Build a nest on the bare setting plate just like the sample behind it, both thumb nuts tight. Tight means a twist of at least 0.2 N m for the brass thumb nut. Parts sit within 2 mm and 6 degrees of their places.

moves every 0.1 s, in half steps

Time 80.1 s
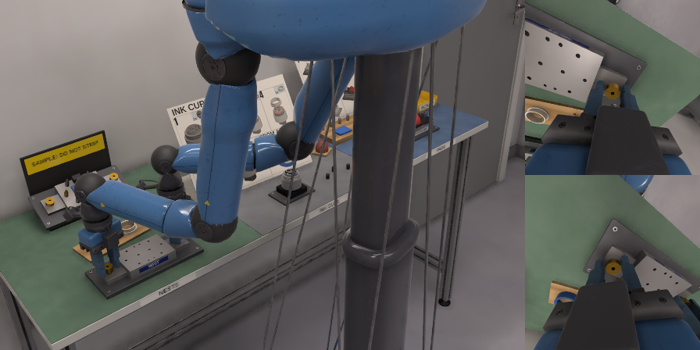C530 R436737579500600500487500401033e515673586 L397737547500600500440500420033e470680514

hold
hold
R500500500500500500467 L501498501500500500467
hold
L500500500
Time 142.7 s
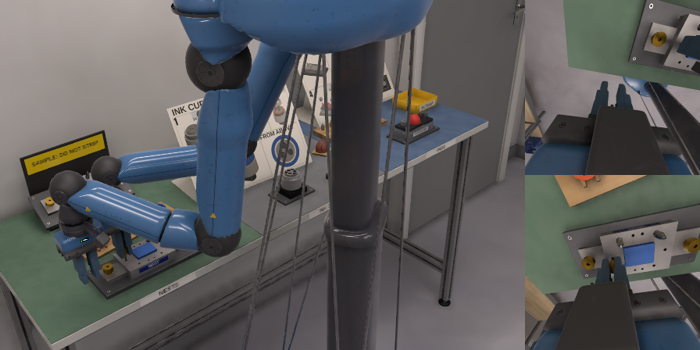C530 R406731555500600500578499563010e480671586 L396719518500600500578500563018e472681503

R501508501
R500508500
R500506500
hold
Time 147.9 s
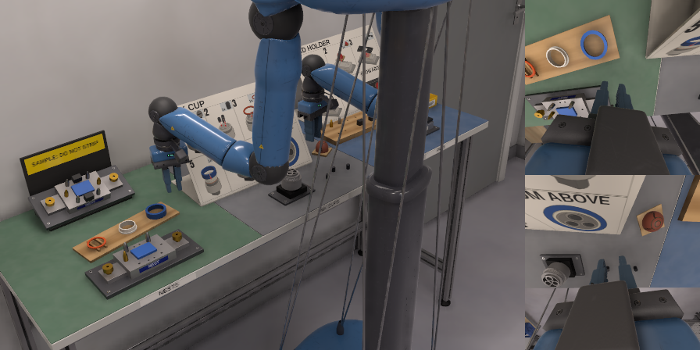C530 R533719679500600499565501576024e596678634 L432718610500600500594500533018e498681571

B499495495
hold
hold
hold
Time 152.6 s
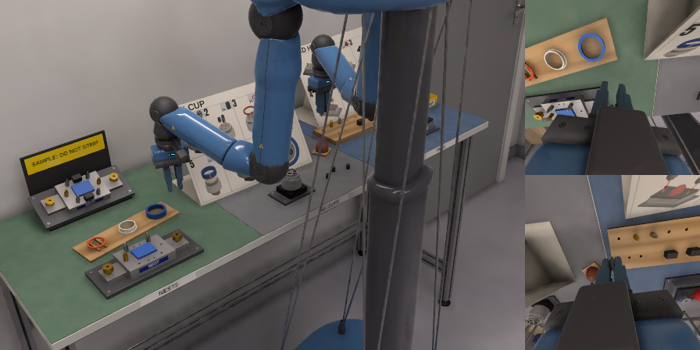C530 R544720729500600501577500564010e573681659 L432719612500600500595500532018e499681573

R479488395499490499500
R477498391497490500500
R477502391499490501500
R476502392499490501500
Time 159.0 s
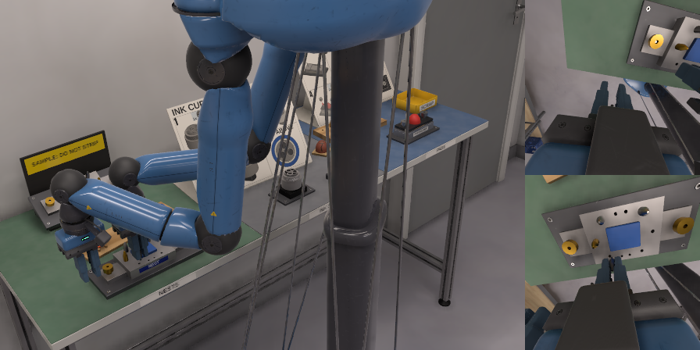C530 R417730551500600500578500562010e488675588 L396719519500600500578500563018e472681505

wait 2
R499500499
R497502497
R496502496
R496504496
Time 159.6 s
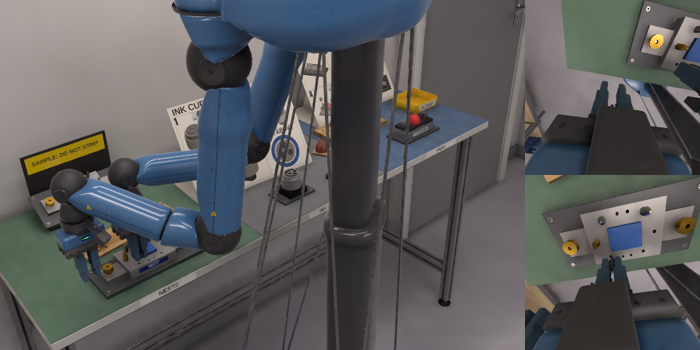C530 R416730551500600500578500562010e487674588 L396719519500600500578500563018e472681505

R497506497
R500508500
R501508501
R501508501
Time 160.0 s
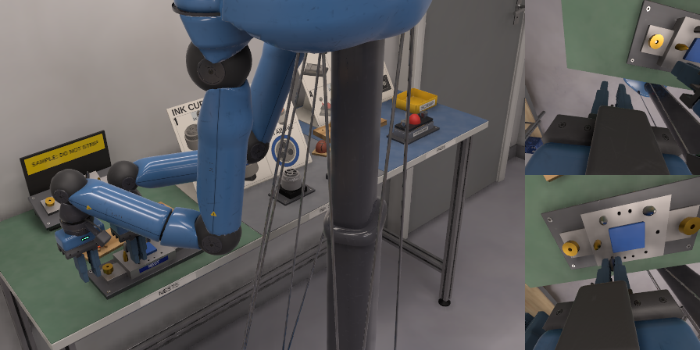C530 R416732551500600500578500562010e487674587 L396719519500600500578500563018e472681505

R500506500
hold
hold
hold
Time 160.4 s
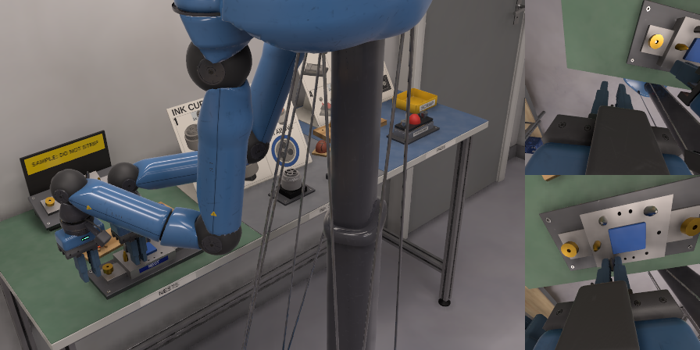C530 R416733551500600500578500562010e487674587 L396719519500600500578500563018e472681505

R500508500
R500516500499500499510
R500512500499500499508
R500504500
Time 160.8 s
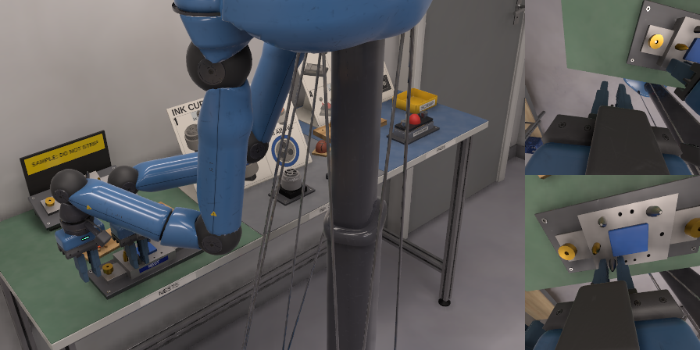C530 R416735551500600500578500562020e487674587 L396719519500600500578500563018e472681505

hold
R501496501
R501476501
R501452501501500501522
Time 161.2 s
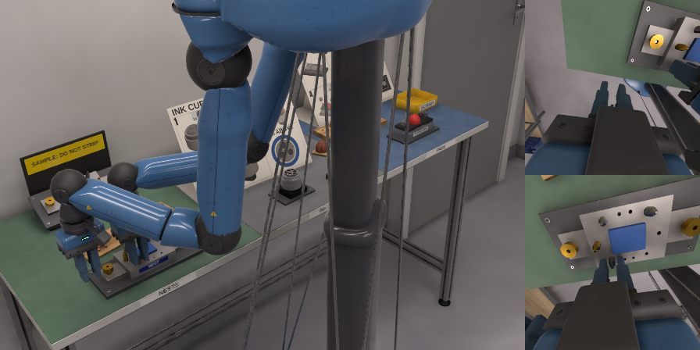C530 R416732551500600500578500562018e487674588 L396719519500600500578500563018e472681505

R509432508500498500500
R524426519500494500500 L506500503500498500506
R546448539500486500500 L528500520500490500500
R567478557501480499500 L556498539500482500500
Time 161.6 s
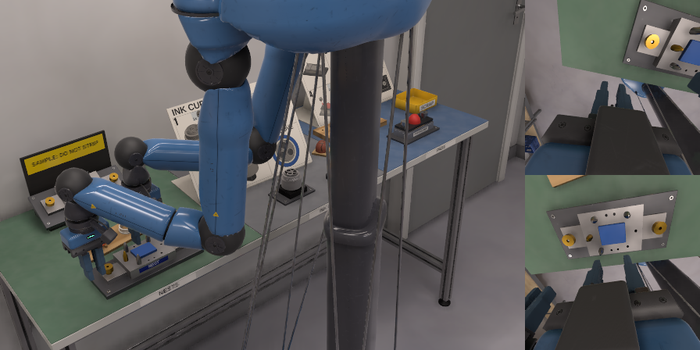C530 R423719557499600500573501568040e492676590 L400719522500600500574500567018e474681505

R577494564501478499500 L577498555500476500500
R579500565500476500500 L587498562500472500500
R579502565500476500500 L591498563500470500500
R577502564501478499500 L591500563501468499500
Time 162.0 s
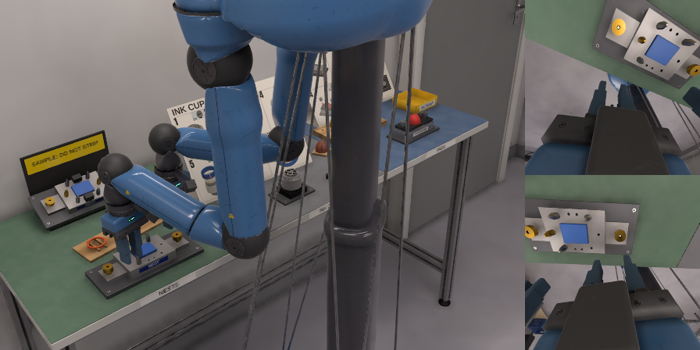C530 R438719570499600499562501579040e509681600 L416719534499600499561501579024e486682501

R574500561501478499500 L589502563501468499500
R573500563501476499500 L587500562501470499500
R574502564501476499500 L580500555501474499500
R574502561501478499500 L566500546501478499500
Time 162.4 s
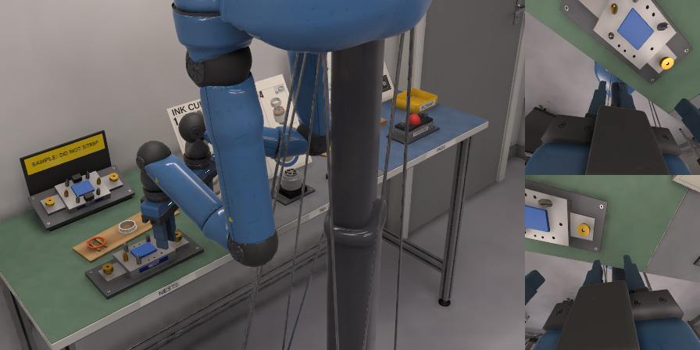C530 R456719585500600499545501589040e528681607 L437719549500600499540501592024e490681493

R567500554501482499500 L538500529501486499500
R552500544500484500500
R528500525 L499500501
hold
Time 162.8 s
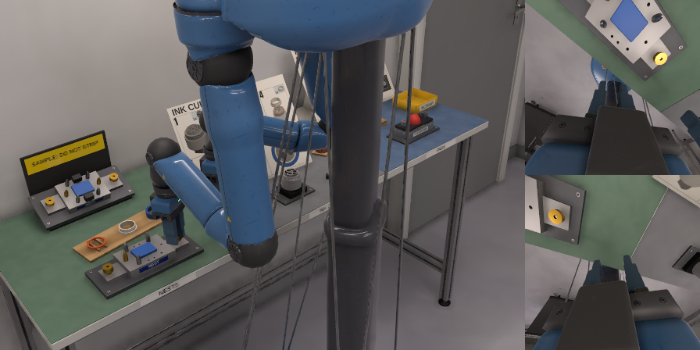C530 R466719593500600499536501593040e542679608 L440719551500600500536500593024e490681492

hold
hold
hold
hold
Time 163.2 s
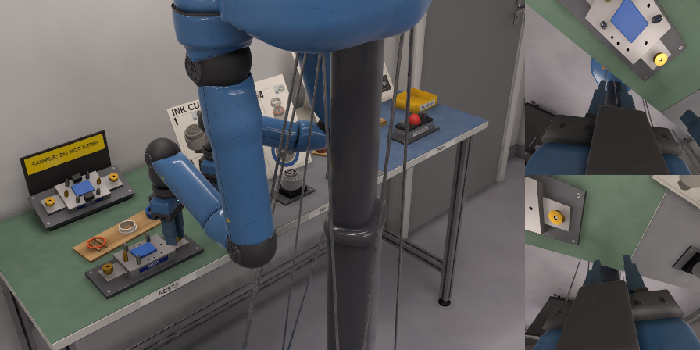C530 R465719593500600499537501593040e542679608 L440719551500600500536500593024e490681492

L501498501
L501500501
L501500501
hold
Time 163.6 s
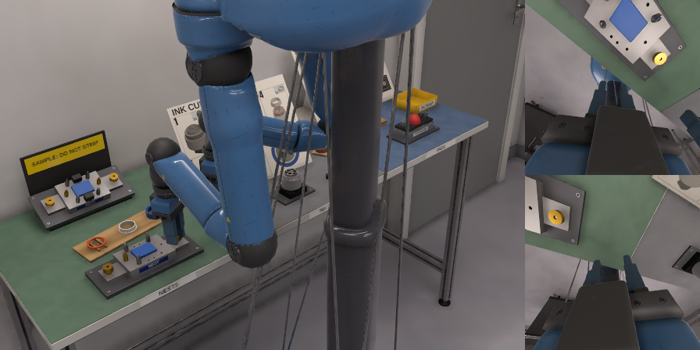C530 R465719593500600499537501593040e542679608 L440719551500600500536500593024e490681492

hold
hold
B499498499
B497492495
B495483490
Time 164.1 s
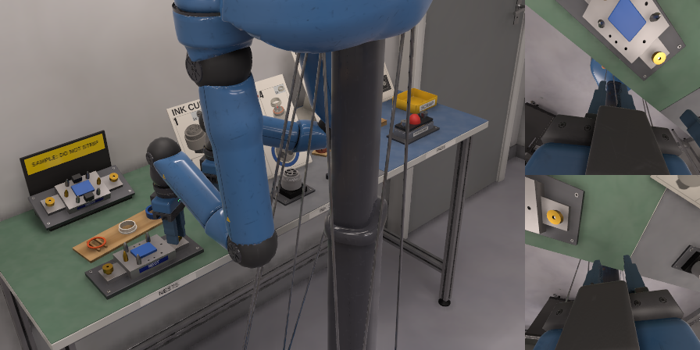C530 R466719594500600500537500593040e543679609 L441719552500600500536500593024e490681493

R504500504 B492474486
B490467482
B488462478
B487459476
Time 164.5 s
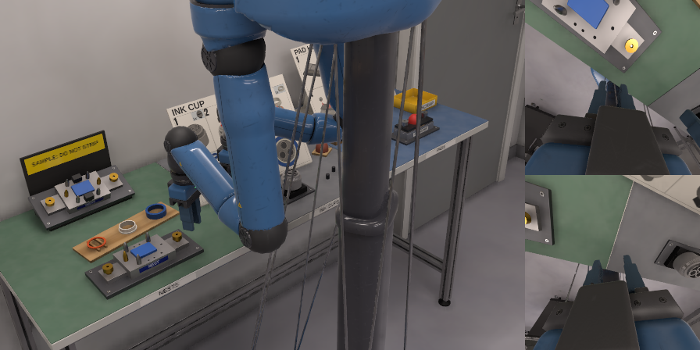C530 R476719606500600500541500591040e555679619 L449719565500600500541500591024e496681506

B486458475
B486459476
B487462477
B489466480
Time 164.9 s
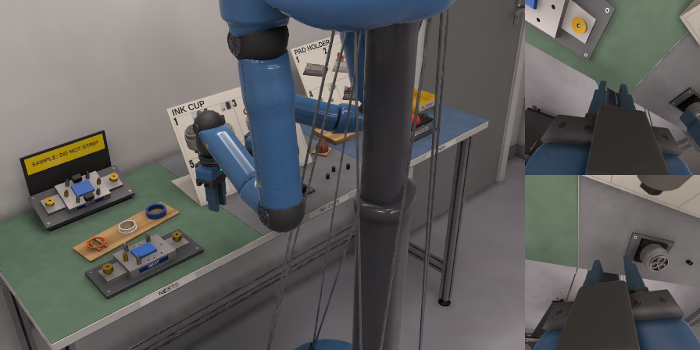C530 R496719626500600499549501587040e573679631 L465719588500600500548500588024e506681523

B492472484
B494480489
B497489493
B499496497
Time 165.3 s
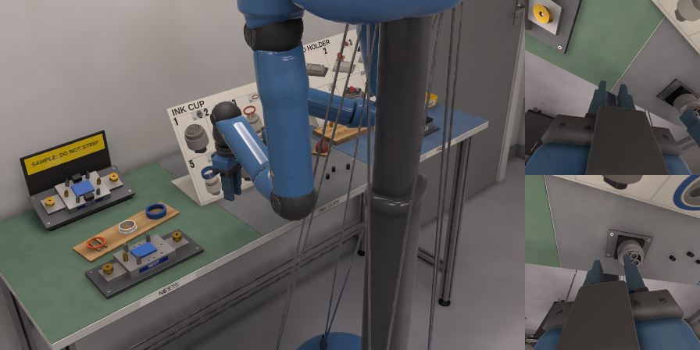C530 R505719635499600499552501585040e582679636 L473719598500600499551501586024e511681531

B500495497
L496500496 B499489494
B499481490
B499474487
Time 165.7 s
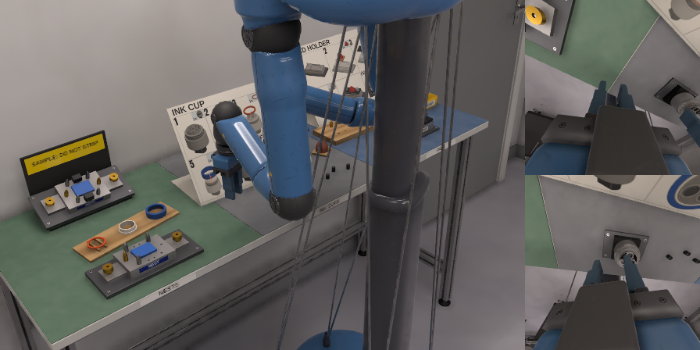C530 R507719638500600500554500584040e586679639 L474719601501600500553499585024e513681535

B499468483
B498463480
B497458478
B497455476
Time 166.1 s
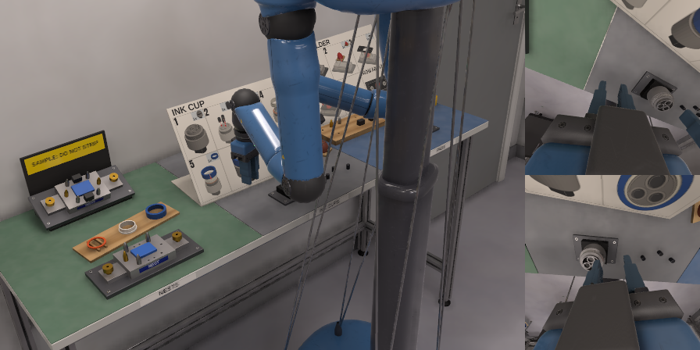C530 R519719653500600499558501582040e599679650 L484719618500600500557500582024e519681551

B497452474
B497450473
B497447472
B496446471
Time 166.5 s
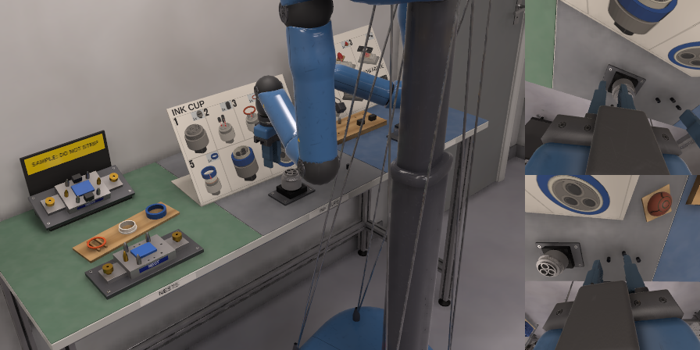C530 R540719675500600500565500576040e617679664 L502719643500600500564500576024e530681572

B496446471
B497447471
B497449472
B497452474
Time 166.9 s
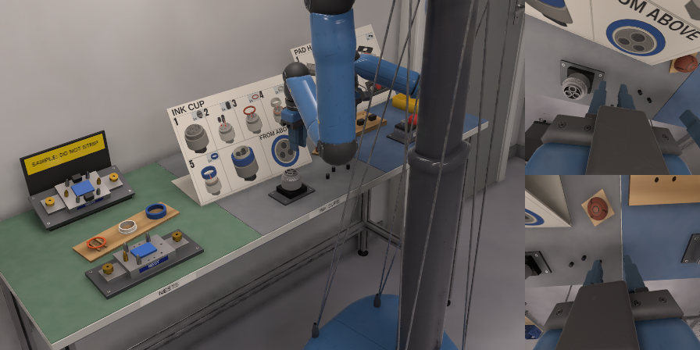C530 R560719692500600499571501571040e638679677 L520719664500600500570500571024e543681593

B497455476
B497459478
B498464480
B499469483
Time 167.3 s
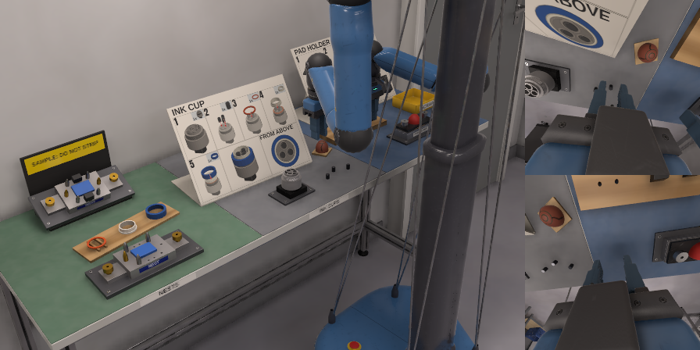C530 R580719707499600499576501565040e656679685 L538719682500600500575500566024e555681608

B499475486
B499481490
B499488494
B500495497
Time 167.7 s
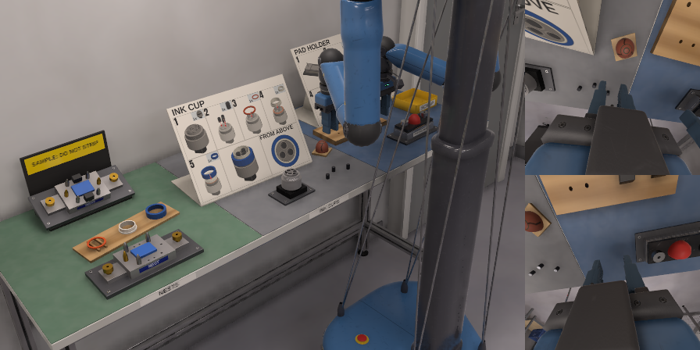C530 R590719714499600499578501562040e664679689 L548719691500600500578500563024e561681615

hold
hold
hold
hold
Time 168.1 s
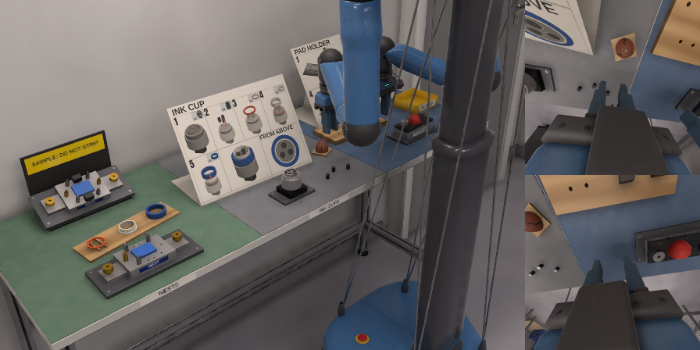C530 R590719714500600500578500562040e664679689 L547719691500600500578500563024e561681615

hold
L506498529
L507500558
L507500576
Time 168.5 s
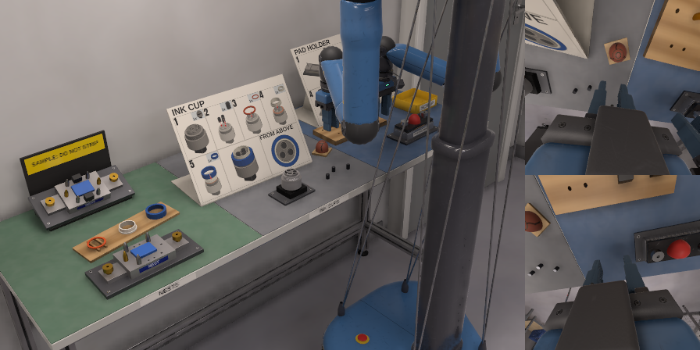C530 R591719714500600500578501562040e664679689 L549719697500600500578500563024e559681621

L508500587
L509500592
L511498593
L512498594
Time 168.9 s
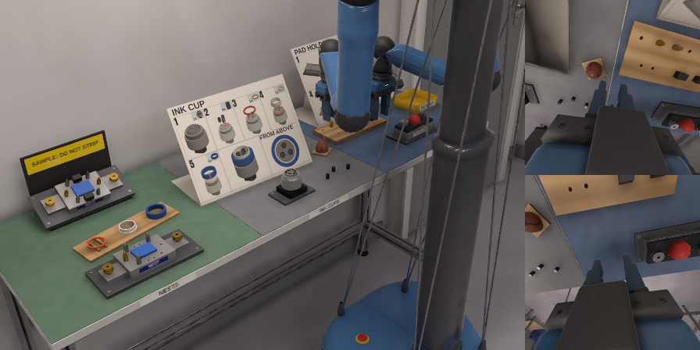C530 R590719715500600500578501562040e664679689 L550719717500600499578500563024e557681641

L514500593
L512506589
L509514583
L507528570
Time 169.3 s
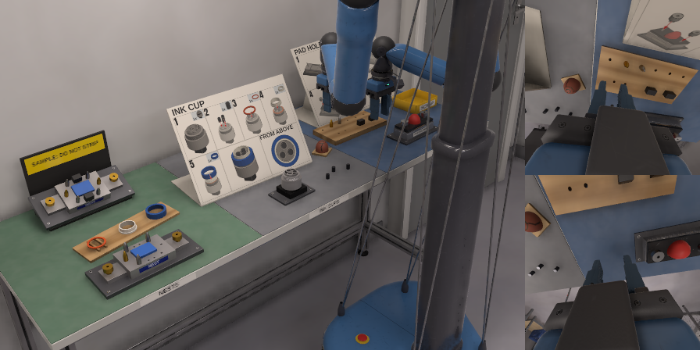C530 R591719714500600500578501562040e664679689 L552720735500600499578501563024e557677659

L504540555
L503544530
L502542507
L501530499
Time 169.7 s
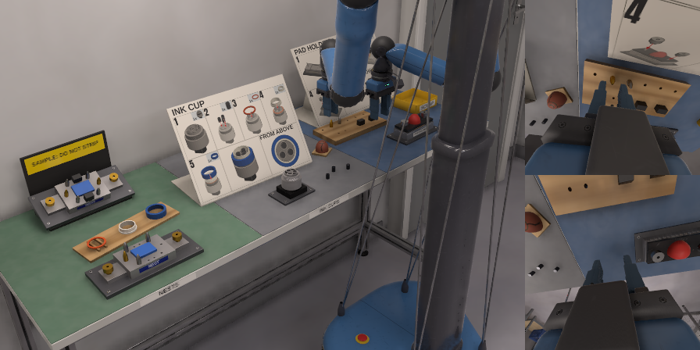C530 R590719715500600499578501562040e664679689 L553729745500600499578501563024e557674665

L500514497
hold
hold
hold
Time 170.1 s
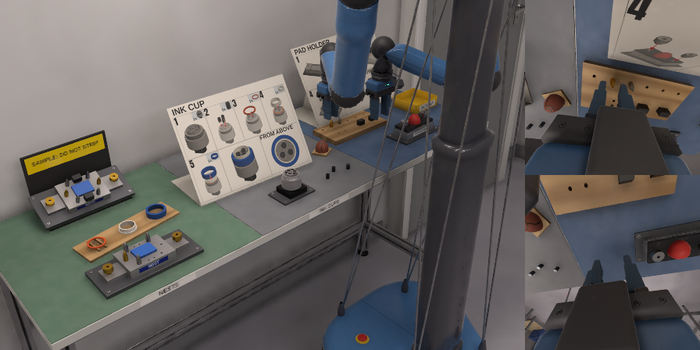C530 R590719714500600500578501562040e664679689 L553731745500600500578500563024e557674665

hold
hold
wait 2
L500514500
L500530500
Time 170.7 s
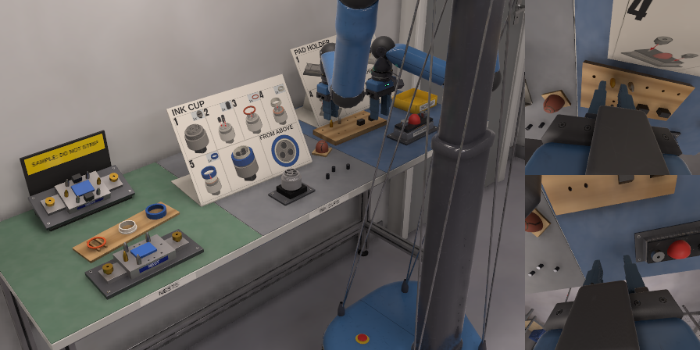C530 R590719714500600500578501562040e664679689 L553733745500600500578500563024e557674665

L501534499
L501532499
L500522500
hold
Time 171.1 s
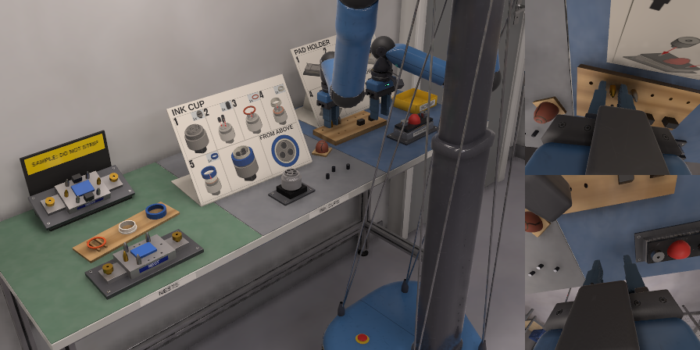C530 R590719714500600500578501562040e664679689 L553739745500600500578500563024e557674665

L500502500
L500500500501500501476
hold
hold
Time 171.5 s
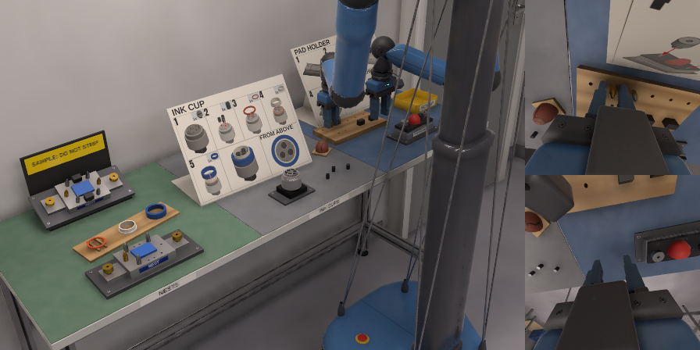C530 R590719714500600500578501562040e664679689 L553740745500600500578500563018e557675665

hold
hold
hold
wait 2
R502500531 L500476500
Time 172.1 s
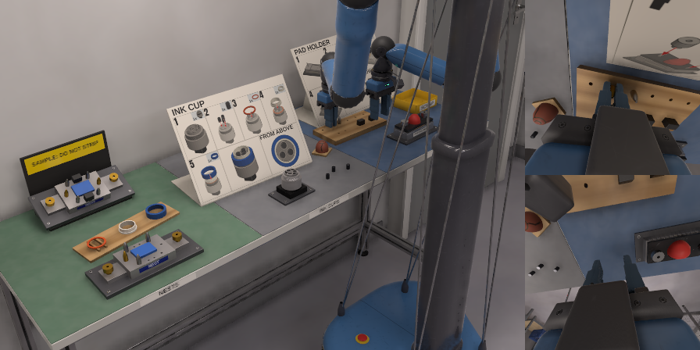C530 R591719715500600499578501562040e664679689 L553739744500600500578500563010e557675665

R503500562500502500500 L501446499
R503500586 L498422496
R504500600500502500500 L495414488
R506500607501504499500 L485432460
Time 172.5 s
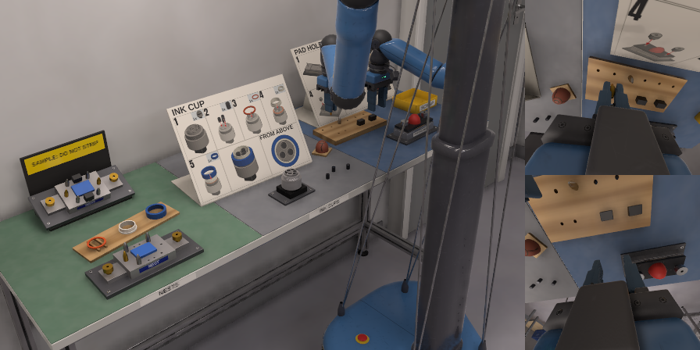C530 R591719735499600499579502561040e655680688 L553722742500600501578500563010e557675664

R507502606 L475460429
R505518596503502500500 L468482410
R503538581503502500500 L466494403
R503552548 L468500401
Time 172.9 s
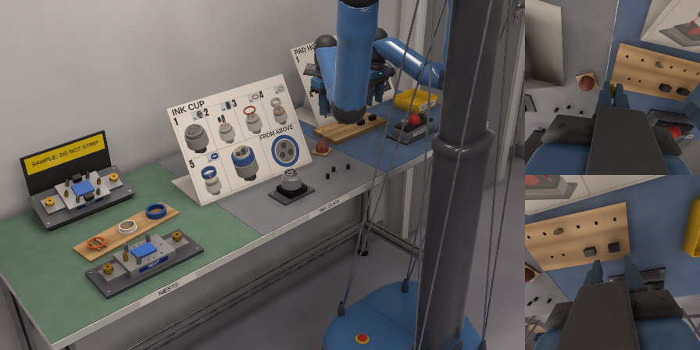C530 R592723753499600499580501559040e644682695 L547718726500600501578500563010e556680648

R502554515 L468502401
R501536501 L466502403
R501514499 L466502403
R500504497 L466502403
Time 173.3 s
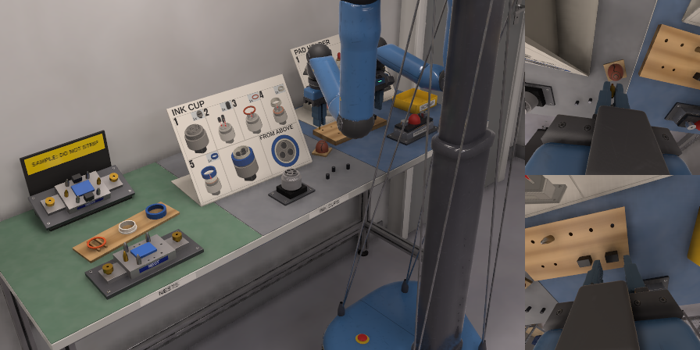C530 R592732755500600500581501559040e644682695 L539719701500600501578500563010e558682629

L466500403
L468500404
L468502407
L470502417
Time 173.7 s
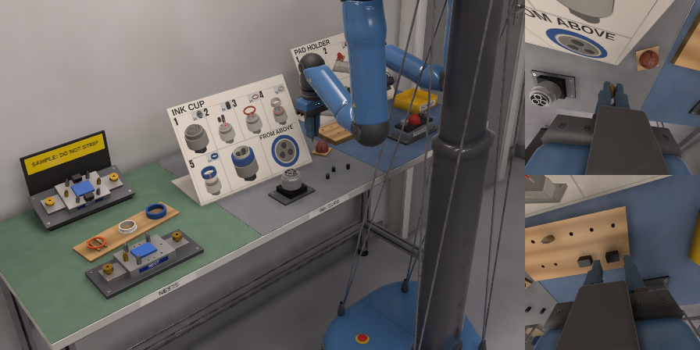C530 R592732755500600500580500559040e644682695 L532719681500600501578499563010e566680613

L476500431
L486500458
hold
hold
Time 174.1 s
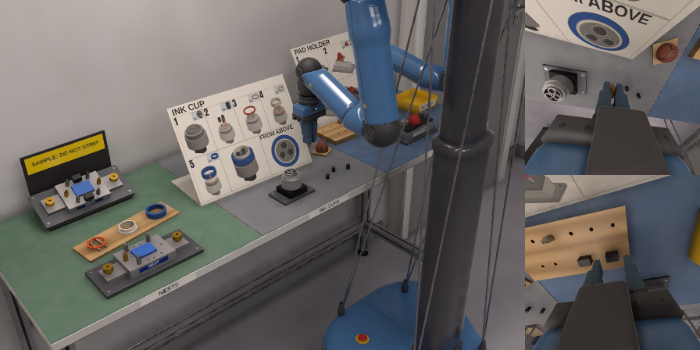C530 R592732755499600500581500559040e644682695 L529719673500600500578500563010e572678608

hold
hold
hold
R500512500
